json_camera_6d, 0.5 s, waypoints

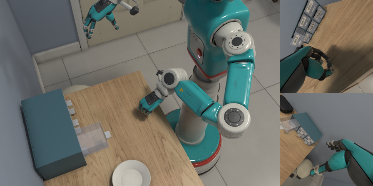R -98 -163 776, 0 57 82, -92 32 -23, 63, tips 10 -8 81, 14 69 82, 3 70 83, -8 70 80, -19 69 68. L 25 56 965, 0 57 82, 92 -32 23, 2, tips 11 -21 72, 12 -38 73, 4 -29 46, -7 -27 41, -14 -27 37. Camera 842, 0 -57 -82
{"right": {"position": [-0.098, -0.163, 0.776], "rotation": [0.395, 0.756, -0.521, -0.919, 0.324, -0.226], "gripper": 0.063, "thumb": [0.010, -0.008, 0.081], "index": [0.014, 0.069, 0.082], "middle": [0.003, 0.070, 0.083], "ring": [-0.008, 0.070, 0.080], "little": [-0.019, 0.069, 0.068]}, "left": {"position": [0.025, 0.056, 0.965], "rotation": [-0.393, -0.754, 0.527, 0.920, -0.322, 0.226], "gripper": 0.002, "thumb": [0.011, -0.021, 0.072], "index": [0.012, -0.038, 0.073], "middle": [0.004, -0.029, 0.046], "ring": [-0.007, -0.027, 0.041], "little": [-0.014, -0.027, 0.037]}}

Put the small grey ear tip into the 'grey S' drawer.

{"right": {"position": [-0.097, -0.163, 0.776], "rotation": [0.396, 0.756, -0.522, -0.918, 0.324, -0.227], "gripper": 0.063, "thumb": [0.010, -0.008, 0.081], "index": [0.014, 0.069, 0.082], "middle": [0.003, 0.070, 0.083], "ring": [-0.008, 0.070, 0.080], "little": [-0.019, 0.069, 0.068]}, "left": {"position": [0.023, 0.051, 0.954], "rotation": [-0.381, -0.761, 0.525, 0.925, -0.313, 0.217], "gripper": 0.000, "thumb": [0.011, -0.023, 0.072], "index": [0.012, -0.037, 0.073], "middle": [0.004, -0.029, 0.048], "ring": [-0.007, -0.027, 0.042], "little": [-0.014, -0.026, 0.038]}}
